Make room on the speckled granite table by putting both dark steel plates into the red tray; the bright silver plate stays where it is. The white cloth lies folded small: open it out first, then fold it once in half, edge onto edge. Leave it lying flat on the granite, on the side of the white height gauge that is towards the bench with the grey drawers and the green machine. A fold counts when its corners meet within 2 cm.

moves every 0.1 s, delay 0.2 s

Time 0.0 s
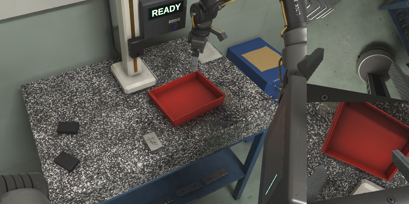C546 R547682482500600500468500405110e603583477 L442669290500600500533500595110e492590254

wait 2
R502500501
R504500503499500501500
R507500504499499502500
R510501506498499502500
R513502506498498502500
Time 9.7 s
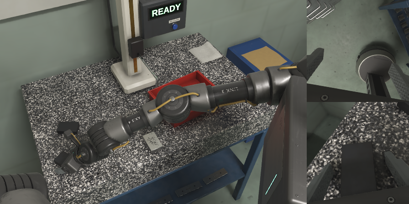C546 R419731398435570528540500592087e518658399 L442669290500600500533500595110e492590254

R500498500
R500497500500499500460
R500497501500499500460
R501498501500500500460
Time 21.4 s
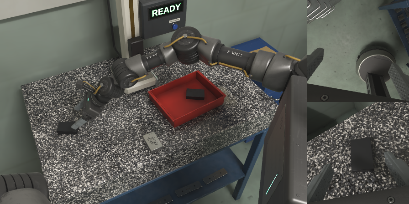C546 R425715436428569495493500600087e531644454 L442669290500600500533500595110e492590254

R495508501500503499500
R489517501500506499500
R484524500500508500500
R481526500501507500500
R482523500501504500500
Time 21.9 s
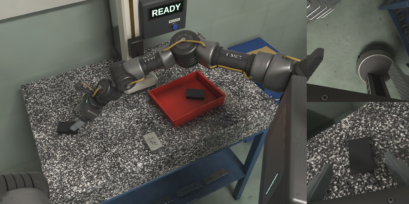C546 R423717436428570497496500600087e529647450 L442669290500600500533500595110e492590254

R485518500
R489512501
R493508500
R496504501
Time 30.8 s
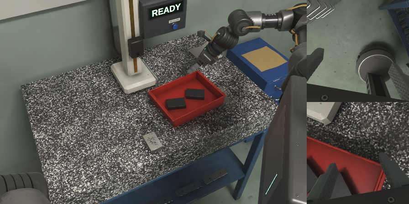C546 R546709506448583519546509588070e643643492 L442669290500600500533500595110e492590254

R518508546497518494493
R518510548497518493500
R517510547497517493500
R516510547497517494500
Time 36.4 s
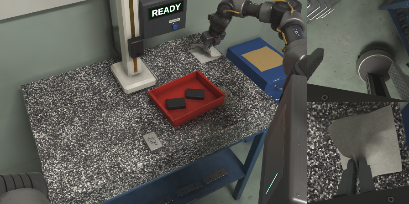C546 R568720553484594530590502544006e627641496 L442669290500600500533500595110e492590254

R503479486496498514500
R503473482495497517500
R502470480494497517500
R500467478494496517500
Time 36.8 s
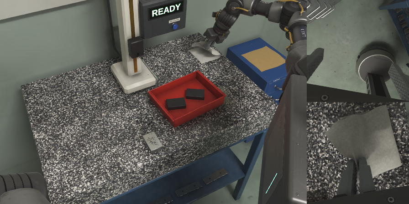C546 R569713549469592525587516546006e635641494 L442669290500600500533500595110e492590254

R497464474494496518500
R496462471495497518500
R494460469495497517500e529509485
R493460467495497516500e525511486
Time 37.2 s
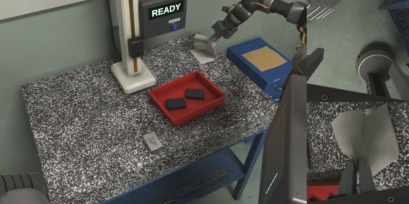C546 R569699539447583517578541548006e651641489 L442669290500600500533500595110e492590254

R490462465495497516500e522512487
R489465464495497514500
R487467460494497510500
R486470456492498504500
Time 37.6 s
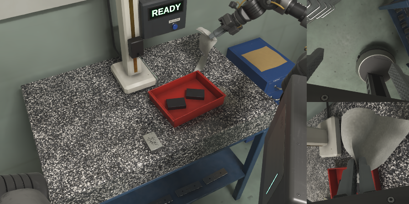C546 R565683525429570510565560547006e662645482 L442669290500600500533500595110e492590254

R485473454491499500500
R484476451491499497500e487497509
R483479450491499496500
R482480450491499496500
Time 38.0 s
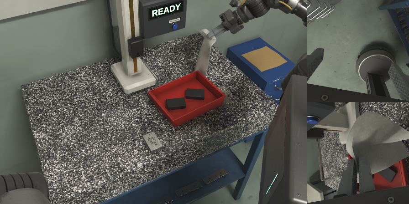C546 R561672509425566502560567542006e664646481 L442669290500600500533500595110e492590254

R481481449490499497500
R479483450491499496500
R478485450493500494500
R476487450494501492500
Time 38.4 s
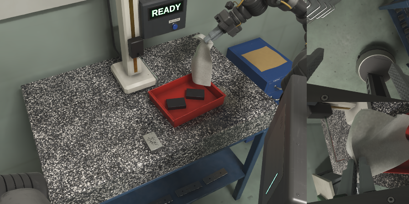C546 R552662486429570492564569533006e657643486 L442669290500600500533500595110e492590254

R475490451496501491500
R474491451496501490500
R473493453497502490500e434468511
R471494453497502490500e433461503
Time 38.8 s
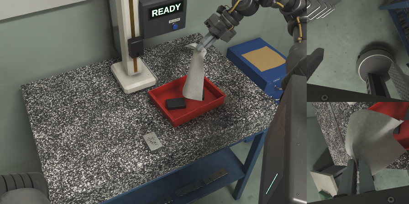C546 R542657465437577488572564527006e638635494 L442669290500600500533500595110e492590254

R469494457497502490500e437457495
R465496458497502490500e440454488
R460497463501502493500e442452480
R457498468505502495500e445452474
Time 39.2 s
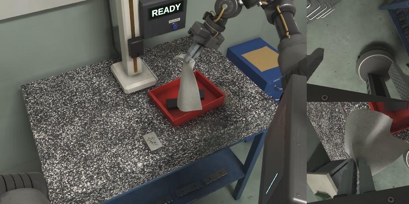C546 R530655446449585486582553522006e609620495 L442669290500600500533500595110e492590254

R455499473506502497500e450454468
R452500477506501497500e453457463
R450501482506501497500e454463460
R448501486506501498500e455472459
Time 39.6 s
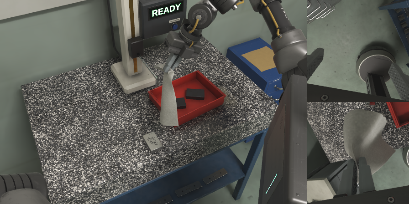C546 R511655433455589492586545523006e586599485 L442669290500600500533500595110e492590254

R447502490506502499500e456484462
R448502495506501500500
R449503499505501505500
R450502503504501510500
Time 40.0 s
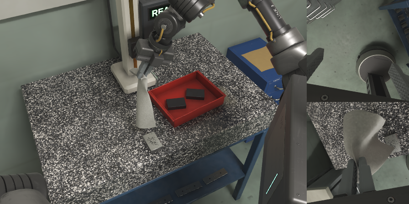C546 R489655427459591501588539525006e566587468 L442669290500600500533500595110e492590254

R452502507503500512500
R453502510503500511500
R453503512503500511500
R453503513503501511500
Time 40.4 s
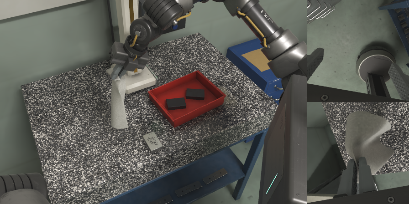C546 R468656429448585507583548527006e554590460 L442669290500600500533500595110e492590254

R453503514503501512500
R453502515503500512500
R454502515503500511500
R454502515503500511500
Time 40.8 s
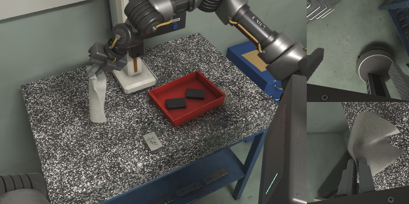C546 R448657434436576511576559528006e546596457 L442669290500600500533500595110e492590254

R454502515503500512500e483518490
R454503515503501512500
R455502515503501511500
R457502514503500511500
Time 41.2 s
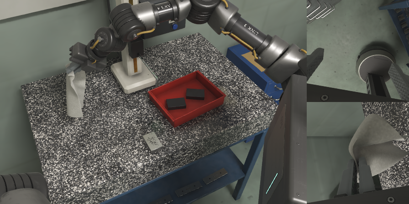C546 R431658439427567514567567531006e539604452 L442669290500600500533500595110e492590254

R467502512503500509500
R479502509502500506500
R491500506
R498500503
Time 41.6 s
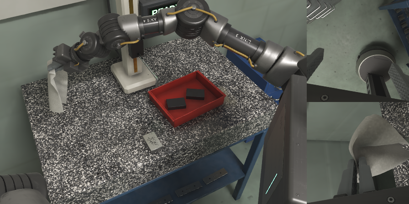C546 R413659444418555517557575533006e531613446 L441669290500600500533500595110e492590254

R500500501500500501500
hold
hold
hold
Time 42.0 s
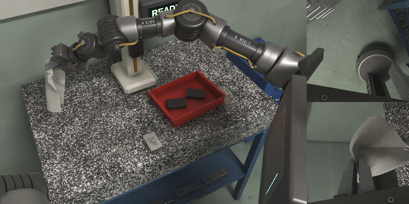C546 R411659445417553517556576534006e530615445 L442669290500600500533500595110e492590254

hold
R501499500
hold
hold
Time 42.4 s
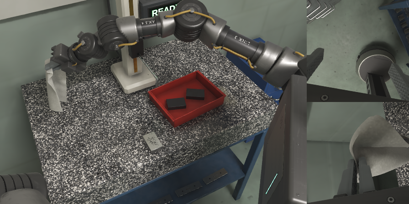C546 R411659445417553517556576534006e530615445 L442669290500600500533500595110e492590254

hold
hold
hold
hold
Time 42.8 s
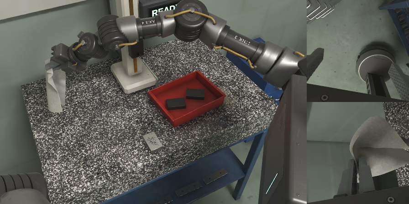C546 R411659445417553517556576534006e530615445 L442669290500600500533500595110e492590254

hold
hold
hold
hold
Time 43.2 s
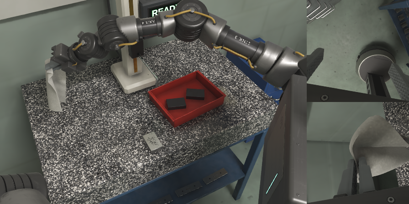C546 R411659445417553517556576534006e530615445 L442669290500600500533500595110e492590254

hold
hold
hold
hold
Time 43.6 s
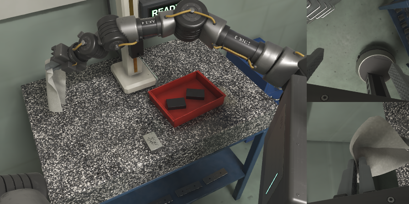C546 R411659445417553517556576534006e530615445 L442669290500600500533500595110e492590254

hold
hold
hold
hold
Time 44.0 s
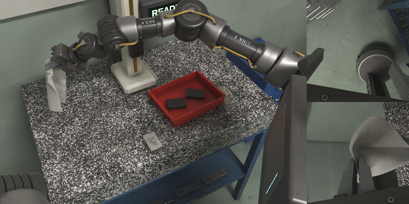C546 R411659445417553517556576534006e530615445 L442669290500600500533500595110e492590254

hold
hold
hold
hold
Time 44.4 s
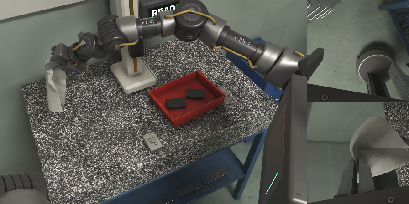C546 R411659445417553517556576534006e530615445 L442669290500600500533500595110e492590254

hold
hold
hold
hold
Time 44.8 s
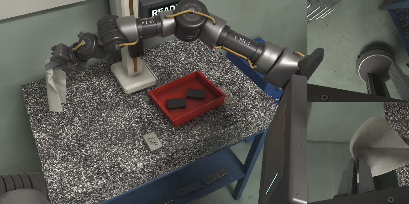C546 R411659445417553517556576534006e530615445 L442669290500600500533500595110e492590254

hold
R510501500500501497500
R520502500500501493500
R533503500499501489500
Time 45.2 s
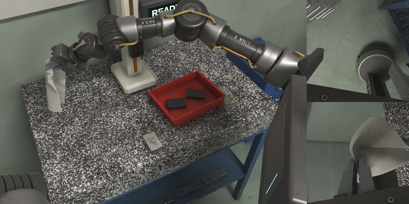C546 R412659445417554517556576534006e530615445 L442669290500600500533500595110e492590254

R542504500499501486500e513477509
R546504499499501484500
R547504499499501483500
R547505499499501482500
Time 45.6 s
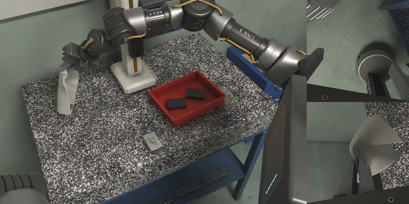C546 R426661445427566518568566532006e535608449 L442669290500600500533500595110e492590254

R547505499499502482500
R546505499499502482500
R547504499499502483500
R547503499498501483500
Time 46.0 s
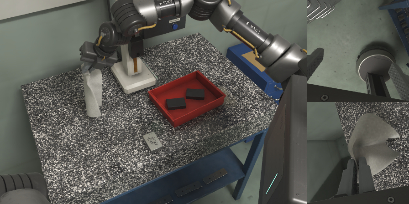C546 R445663444445582518582548530006e540600452 L442669290500600500533500595110e492590254

R548504499498501483500e509482498
R547504499499501483500e510479494
R546503499499502483500e509481493
R534502499499501487500e506486494
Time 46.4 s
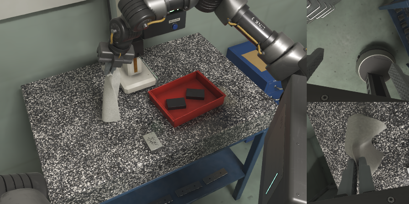C546 R465664444466593517592528528006e545595453 L442669290500600500533500595110e492590254

R521501499499501492500e503490495
R510501500500501496500
R503500500500500498500
hold
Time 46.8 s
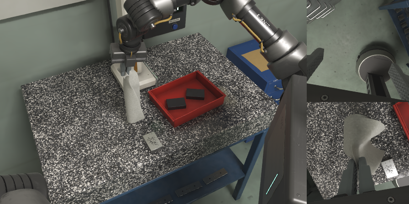C546 R478665443481597516596515526006e548588452 L442669290500600500533500595110e492590254

R500500500
hold
hold
hold
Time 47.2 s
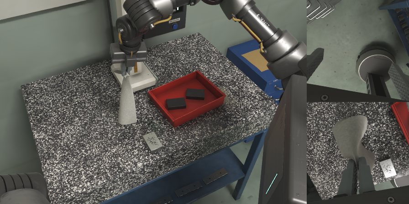C546 R478665443482597516596514526005e548588451 L442669290500600500533500595110e492590254

hold
hold
hold
hold
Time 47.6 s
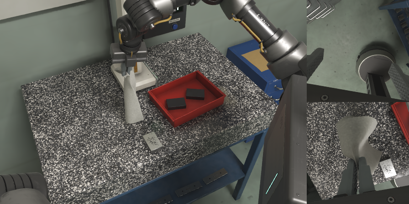C546 R478665443482597516596514526005e548588451 L442669290500600500533500595110e492590254

hold
hold
hold
hold
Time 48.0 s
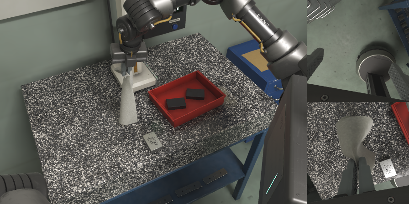C546 R478665443482597516596514526005e548588451 L442669290500600500533500595110e492590254

hold
hold
hold
hold
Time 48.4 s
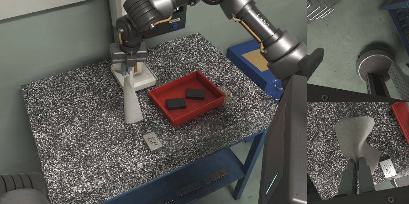C546 R478665443482597516596514526005e548588451 L442669290500600500533500595110e492590254

hold
hold
hold
hold
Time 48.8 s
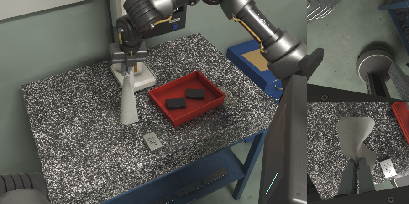C546 R478665443482597516596514526005e548588451 L442669290500600500533500595110e492590254

hold
hold
hold
hold
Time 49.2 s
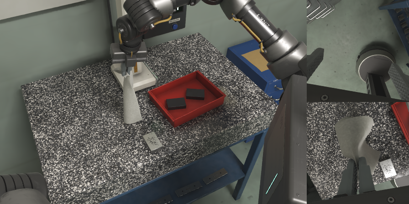C546 R478665443482597516596514526005e548588451 L442669290500600500533500595110e492590254

hold
hold
hold
hold
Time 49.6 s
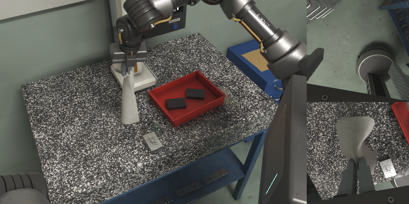C546 R478665443482597516596514526005e548588451 L442669290500600500533500595110e492590254

hold
hold
hold
hold
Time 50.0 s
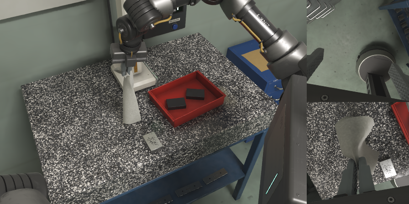C546 R478665443482597516596514526005e548588451 L442669290500600500533500595110e492590254

hold
hold
hold
hold
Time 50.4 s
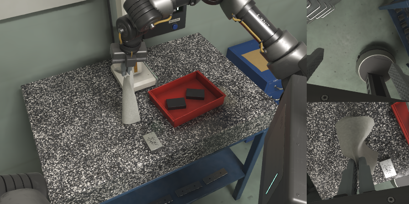C546 R478665443482597516596514526005e548588451 L442669290500600500533500595110e492590254

R499507499
R497515499
R494524498499500501500
R490530497499500502500
